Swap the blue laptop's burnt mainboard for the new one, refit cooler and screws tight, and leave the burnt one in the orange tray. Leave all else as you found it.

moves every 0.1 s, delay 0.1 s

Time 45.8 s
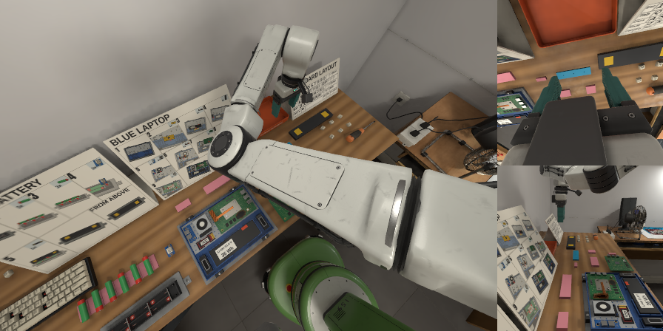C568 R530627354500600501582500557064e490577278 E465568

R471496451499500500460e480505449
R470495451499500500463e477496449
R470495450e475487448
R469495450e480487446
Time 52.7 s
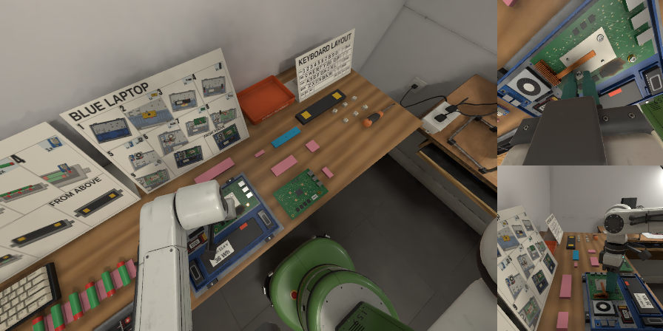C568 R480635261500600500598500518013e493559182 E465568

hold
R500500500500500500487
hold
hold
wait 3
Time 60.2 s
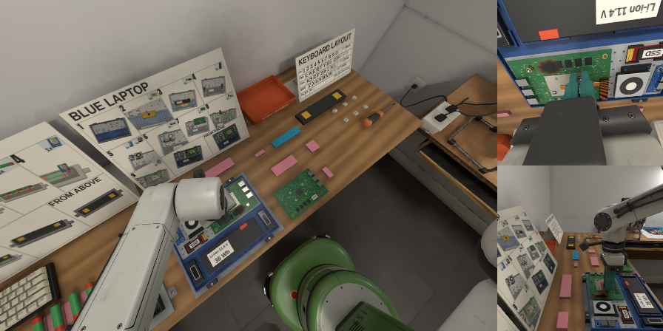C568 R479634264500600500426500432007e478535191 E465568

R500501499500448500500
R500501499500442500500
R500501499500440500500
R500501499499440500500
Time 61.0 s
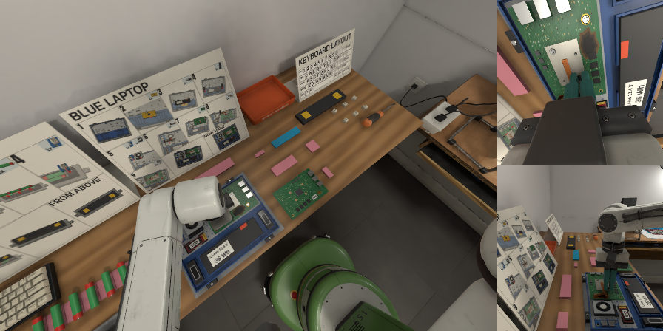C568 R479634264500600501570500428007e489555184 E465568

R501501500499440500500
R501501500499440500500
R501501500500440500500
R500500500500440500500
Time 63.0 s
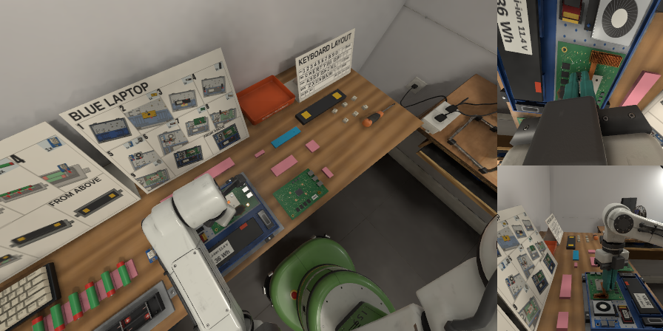C568 R479634264500600500416500555007e515591190 E465568

R500500500500501500500
hold
R501500500500504500500
R501499500500520500500
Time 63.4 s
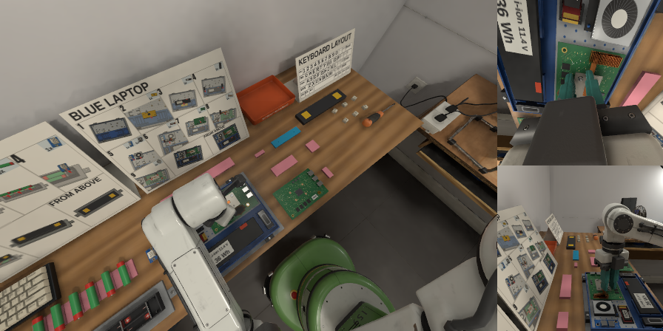C568 R479634264500600500418500557017e515591190 E465568

R501499500500538500500
R499499500500549500500e475470487
R500499500500553500500
R500499500500554500500
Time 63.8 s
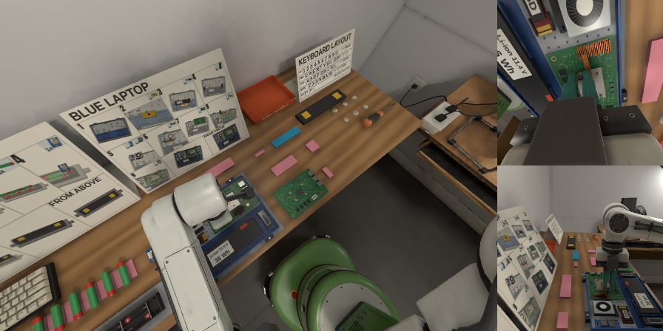C568 R480634264500600500467500594012e506580185 E465568

R500499500500554500500
R500500500501554500500
R500500500501554500500
R500500500500555500500
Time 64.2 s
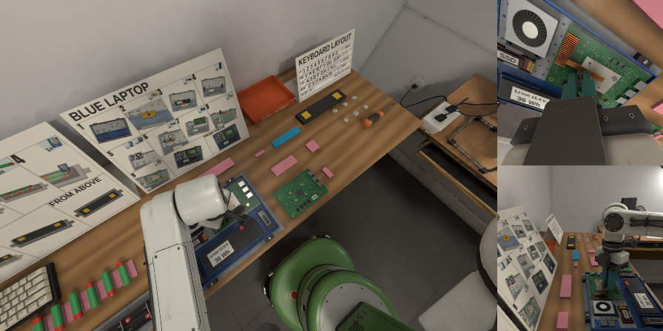C568 R480634264500600500542500591012e498568183 E465568

R500499500500555500500e478468501
R500499500500554500500
R500499500500554500500
R500500500500554500500
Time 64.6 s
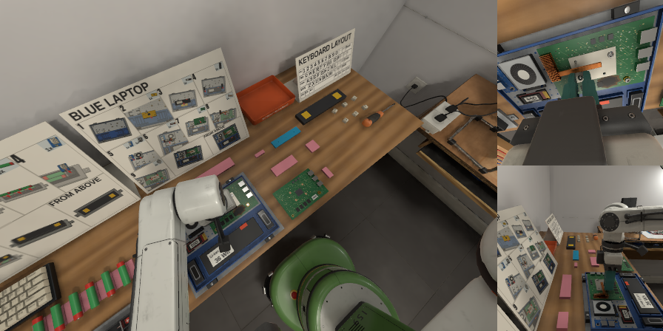C568 R479634264500600500594500535012e489556184 E465568

R500500499500554500500
R500499500500555500500
R500499500500555500500
R501500500500554500500
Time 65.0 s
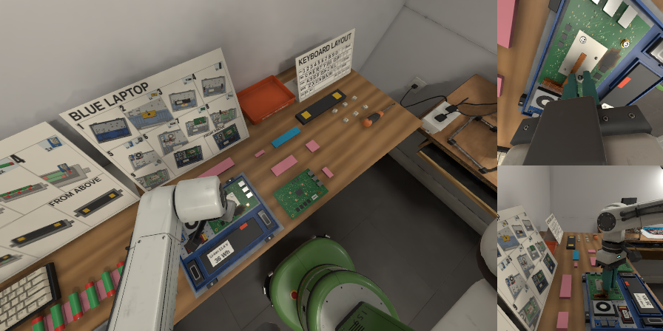C568 R480634264500600500591500458012e483546187 E465568

R500500500500554500500
R500499500500554500500
R500499500500554500500
R500500500500555500500e493486507
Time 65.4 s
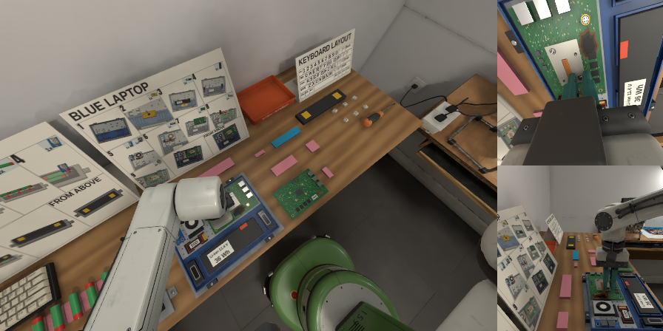C568 R479634264500600500536500407012e478537191 E465568

R500500500500555500500e496492505
R500500500500554500500e499497500
R500500500500554499500e500500500
R500501500500554499500e501503499
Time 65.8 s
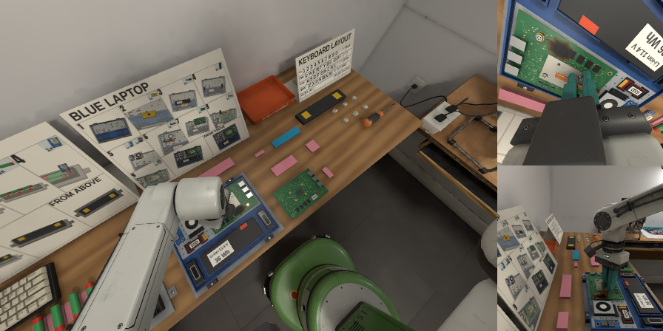C568 R479634264500600500460500408012e477535192 E465568

R500501500500549500500e500501500
R501501500501531500500
R501500500501513500500
hold
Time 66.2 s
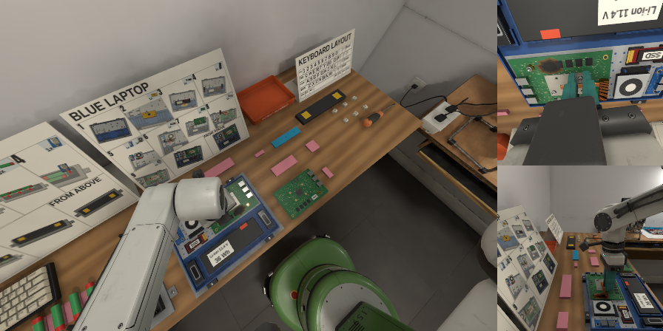C568 R480634264500600501423501437012e477535192 E465568

R500500500
hold
hold
hold
R500501500
hold
hold
R500501500500500500488
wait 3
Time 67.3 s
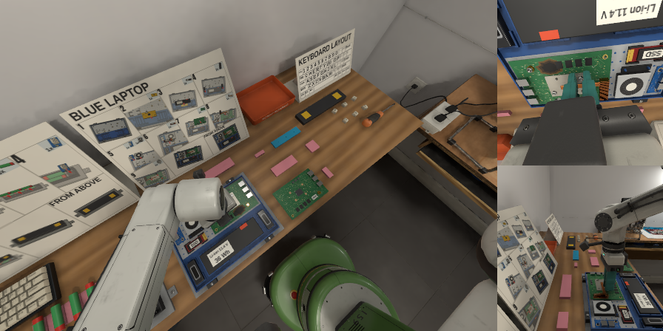C568 R479634264500600501423501437008e477535192 E465568

hold
hold
R500501500499488500500
R500501500499465500500
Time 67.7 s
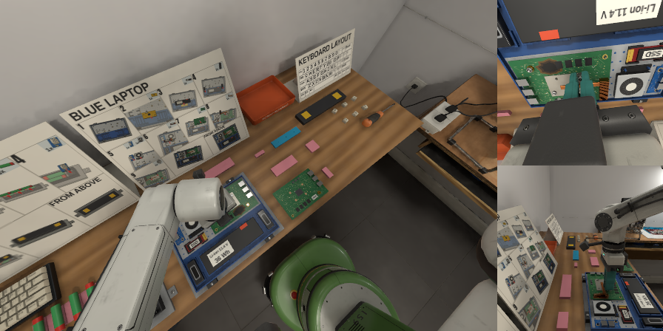C568 R479634264500600500426500432007e478535191 E465568

R500501500500448500500
R500501500500442500500
R500501500500441500500
R500501500500441500500
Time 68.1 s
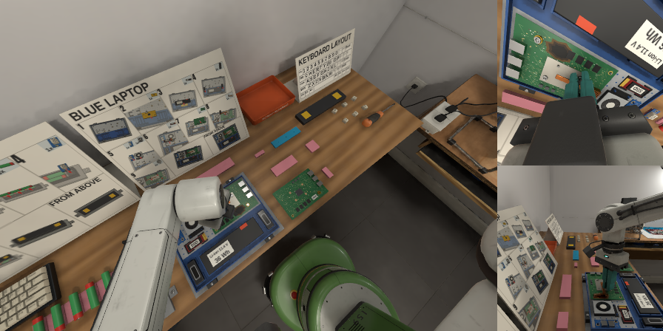C568 R479634264500600500494500400007e482544187 E465568

R500501500500441500500
R500501500500441500500
R500501500500441500500
R500501500500441500500
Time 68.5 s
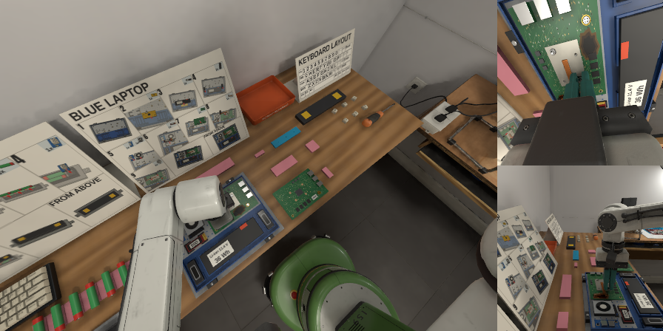C568 R479634264500600500570500429007e489556184 E465568

R500501500500440500500
R500501500500440500500
R500501500500441499500
R500501499500441499500
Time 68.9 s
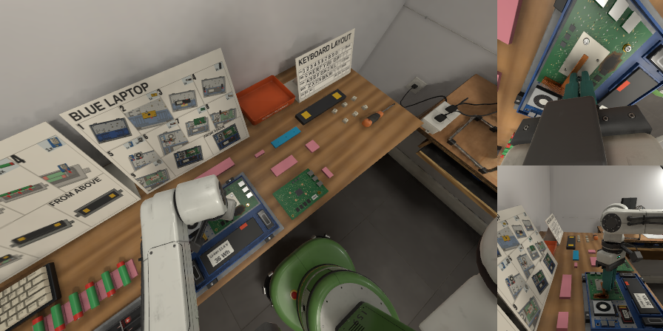C568 R479634264500600501600500504007e497568183 E465568

R500501499499441500500
R500501499499441500500
R500501500500441499500
R500501500500440500500
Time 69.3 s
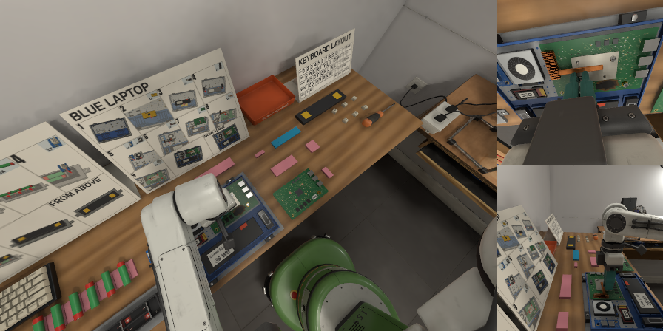C568 R479634264500600500564500577007e507581186 E465568

R500501500500440500500
R500501500500441500500e519522510
R500501500500441500500e508509504
R500501500500441500500e501501500
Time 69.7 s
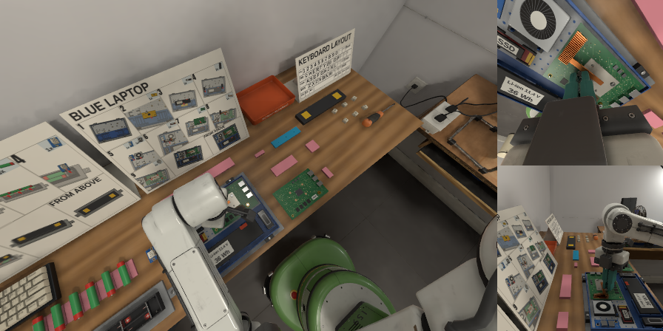C568 R480634264500600500486500599007e514590190 E465568

R500501500500441500500e500499499
R500501500500441500500e500500499
R500501500500453500500e504504502
R499501499500475500500
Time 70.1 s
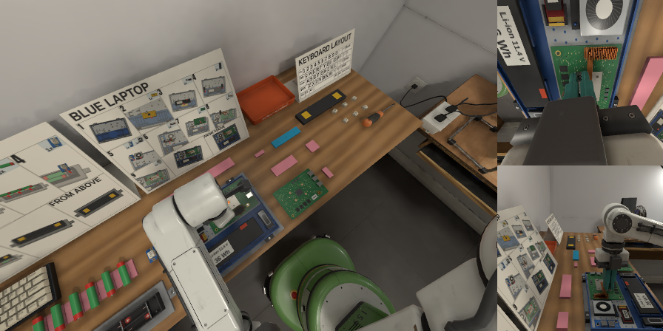C568 R480634264500600500420500561007e514590190 E465568

hold
hold
R500501499500500500515
R500501499500500500505
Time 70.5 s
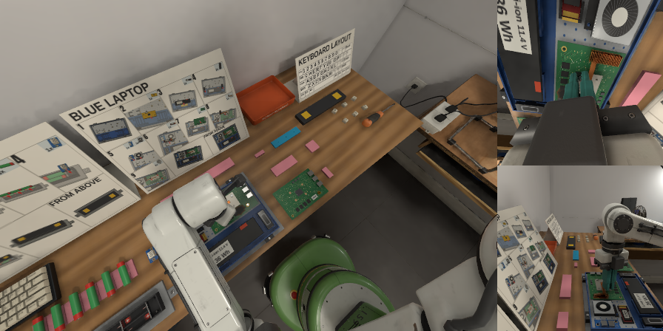C568 R480635264500600501416500555007e515591190 E465568

hold
R500501499499501500500
R499501500499505500500
R500500500499524500500
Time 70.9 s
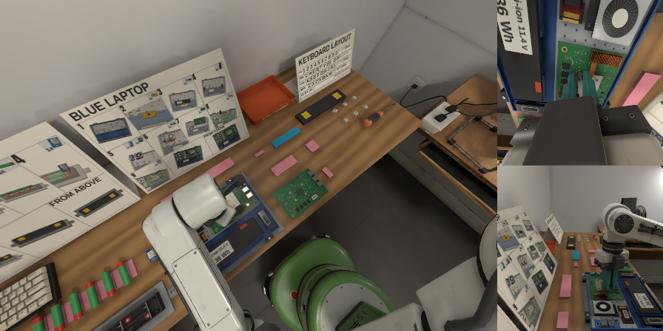C568 R479634264500600500418500557012e515591190 E465568

R500499500500545500500
R500499501500556500500
R500500500500558500500e473466487
R500500500501559500500
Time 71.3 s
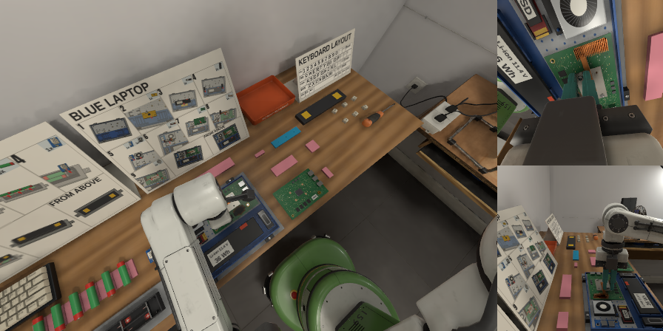C568 R480634264500600500475500597012e505580185 E465568

R500499499501559500500
R500499500500558500500
R500500500500558500500
R500500500500559500500
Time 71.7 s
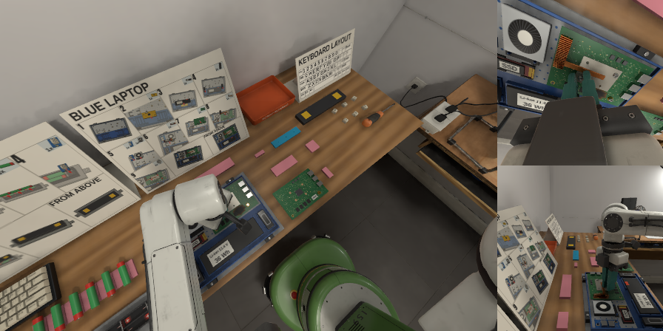C568 R479634264500600500555500584012e496567183 E465568

R501499500500559500500e479468501
R500499500500558500500
R500500500500558500500
R500500500500559500500
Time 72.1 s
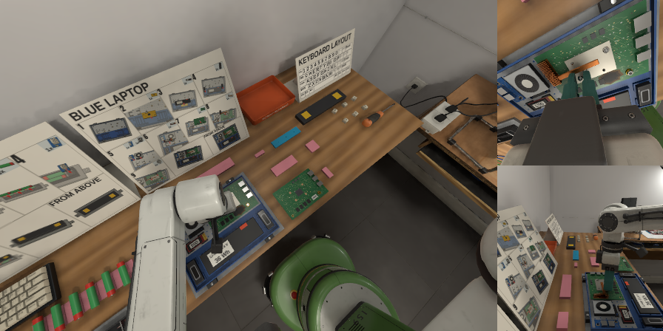C568 R479634264500600500599500515012e488554184 E465568

R500500500500559500500
R500499500500558500500
R500499500500558499500
R500500500500559500500e486473509
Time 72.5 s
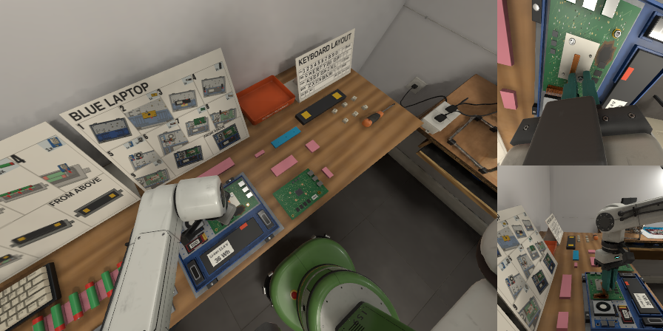C568 R479634264500600500577500437012e481543188 E465568

R500500500501559500500
R500499500500558500500
R500499499500558500500e496491505
R500500500500559500500e498495501
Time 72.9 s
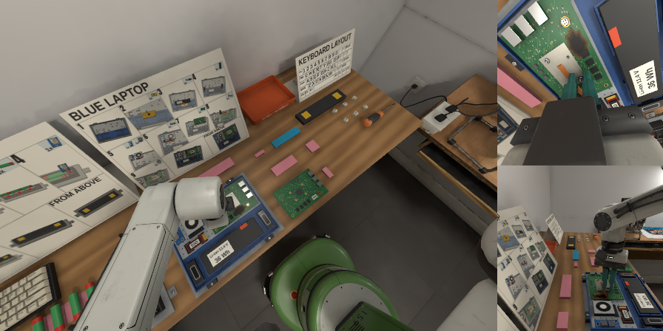C568 R479634264500600500505500400012e477535192 E465568

R501500500500559500500e501502498
R500501500500558500500e501503499
R500501500500553500500e501503499
R500501500500534500500
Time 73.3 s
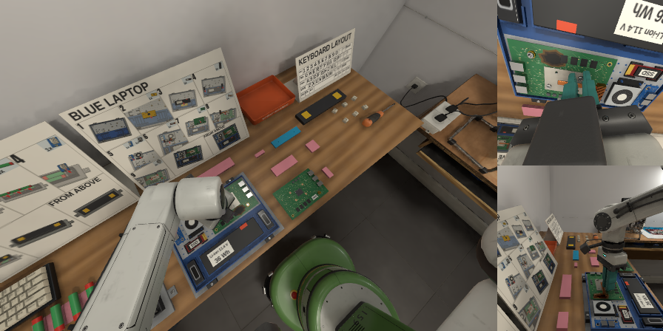C568 R479634264500600500431500428012e477535192 E465568

R501501500500514500500
hold
hold
R501501499500499499488
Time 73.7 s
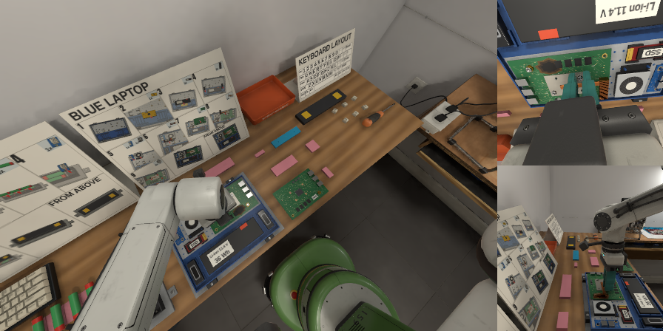C568 R479634264500600500422500437012e477535192 E465568

hold
hold
hold
hold
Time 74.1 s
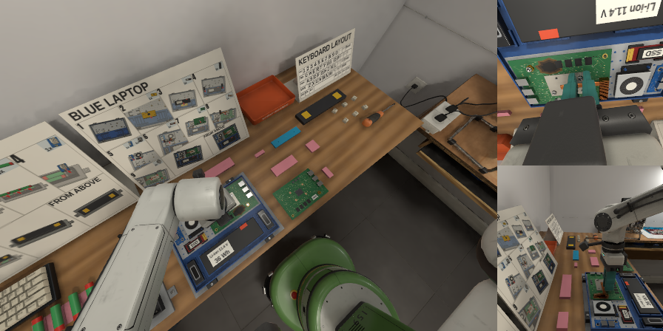C568 R479634264500600501423500437008e477535192 E465568

hold
R501501500500496500500
R501501500500477500500
R501501500500457499500
